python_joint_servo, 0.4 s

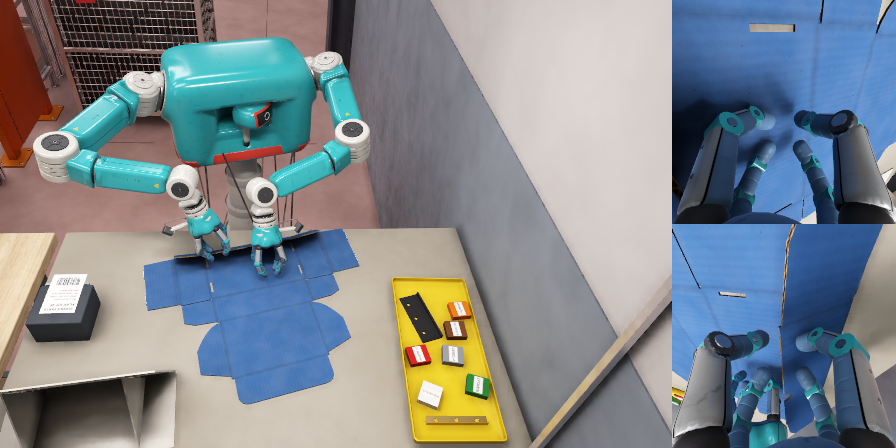R joints 75 60 -75 117 76 -64 -59, 455 -164 58, 25 25 -94, -69 72 1, 40, tips 0 -27 123, 24 0 122, 0 26 123, -27 0 123. L joints 85 14 -82 77 -122 74 128, 529 -41 20, 45 -4 -89, 67 68 31, 29, tips 0 22 123, 20 0 122, 0 -20 122, -22 0 123. Torso joints 430. Base. Camera 1393 -240 1061, -66 29 -70, 34 94 7
right.servo_j([1.312, 1.053, -1.309, 2.038, 1.326, -1.117, -1.022])
right.gripper.move(0.040)
right.move_thumb(0.000, -0.027, 0.123)
right.move_index(0.024, 0.000, 0.122)
right.move_middle(0.000, 0.026, 0.123)
right.move_ring(-0.027, 0.000, 0.123)
left.servo_j([1.491, 0.248, -1.428, 1.349, -2.126, 1.298, 2.236])
left.gripper.move(0.029)
left.move_thumb(0.000, 0.022, 0.123)
left.move_index(0.020, 0.000, 0.122)
left.move_middle(0.000, -0.020, 0.122)
left.move_ring(-0.022, 0.000, 0.123)
torso.move(0.430)
base.move(0.000, 0.000, 0.000)

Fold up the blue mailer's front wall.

right.servo_j([1.339, 1.102, -1.282, 2.130, 1.350, -1.155, -0.973])
right.move_index(0.029, 0.000, 0.123)
right.move_middle(0.000, 0.027, 0.123)
left.servo_j([1.469, 0.238, -1.447, 1.335, -2.129, 1.285, 2.233])
left.gripper.move(0.066)
left.move_thumb(0.000, 0.022, 0.124)
left.move_index(0.058, 0.000, 0.126)
left.move_middle(0.000, -0.057, 0.126)
left.move_ring(-0.021, 0.000, 0.123)
torso.move(0.429)
